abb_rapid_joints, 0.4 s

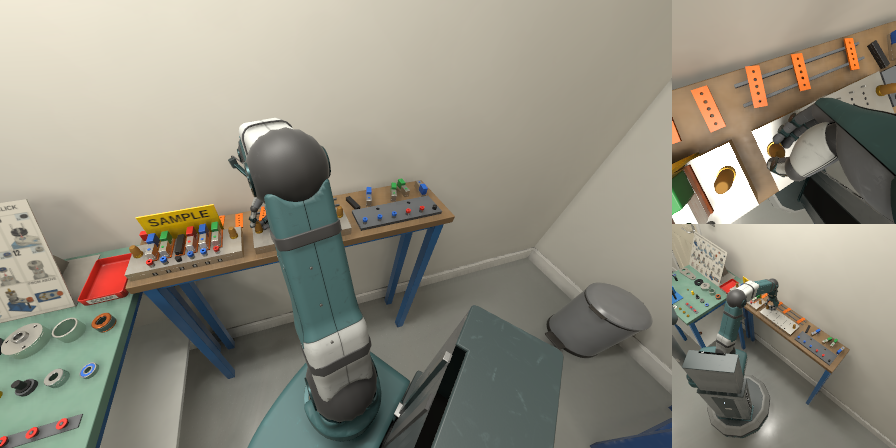R joints 28 21 98 61 74, 514 -199 59, 14 58 -80, -16 -78 -60, 22, tips 14 29 124, 24 64 126, 6 68 125. Torso joints 544. Base. Head -53 44. Camera -10 107 600, 43 -57 -69, -80 -60 0
MoveAbsJ [27.8,21.0,97.6,60.7,74.4], vmax, fine, tool0;
g_MoveTo 22.0;
Set_thumb [14.3,28.9,124.3];
Set_index [24.0,63.6,125.5];
Set_middle [6.5,68.2,124.9];
Set_torso [543.9];
Set_base [0.0,0.0,0.0];
Set_head [-52.9,44.0];

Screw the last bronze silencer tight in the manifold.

MoveAbsJ [25.7,16.9,103.5,59.4,126.2], vmax, fine, tool0;
g_MoveTo 7.0;
Set_thumb [16.5,43.7,120.1];
Set_index [22.4,55.5,123.4];
Set_middle [6.5,62.2,122.9];
